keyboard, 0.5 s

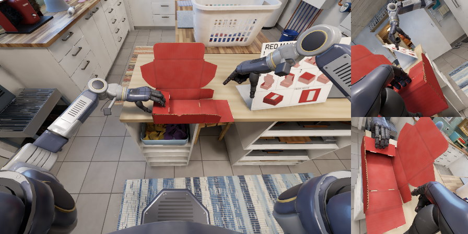R 250 358 398, 0 100 0, -75 0 66, 71, tips 15 -12 123, 16 105 124, 6 44 78, -10 40 70, -22 37 68. L -91 466 389, 53 85 6, -84 53 -6, 65, tips 15 -7 124, 21 -87 125, 4 -87 125, -12 -87 122, -27 -88 110. Base. Head 0 54. Camera 1425, 0 81 58, 100 0 0

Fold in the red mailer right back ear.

R> d1 f7 w43 k3 q1 l3 middle 0 0 -1 ring 0 0 -1 little 1 0 -2 L> r2 x15
